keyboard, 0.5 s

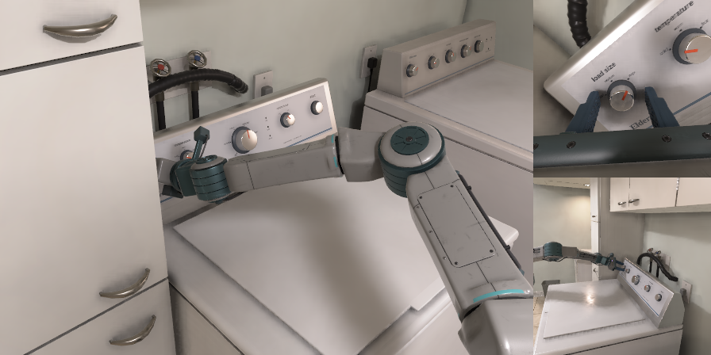R -225 567 908, -63 38 68, 76 50 42, 56. Camera 687, 2 53 85, 100 -3 0

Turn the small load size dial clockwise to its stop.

> d34 r18 s34 z41
